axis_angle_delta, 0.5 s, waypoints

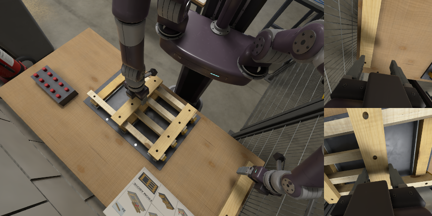R 356 -187 125, 0 -1 -100, -19 -98 1, 57. L 440 390 120, 0 -1 -100, -20 -98 1, 74. Base. Camera 582 7 768, -34 -11 -93, -47 88 7

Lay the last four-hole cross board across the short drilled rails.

right position: 0.6 2.1 -0.8; rotation: 0.58 0.25 0.77 0.5; gripper: 4.7
left position: 0.6 5.0 -6.3; rotation: 0.98 -0.21 0.06 0.6
base: 0.0 0.0 0.0
